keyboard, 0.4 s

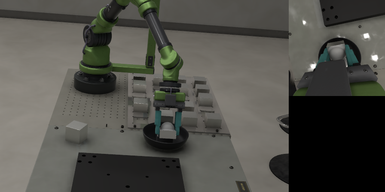R 128 677 1341, 1 91 -42, -100 0 -3, 50. Camera 733, 3 39 92, 100 -8 0

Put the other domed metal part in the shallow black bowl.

> f16 x10
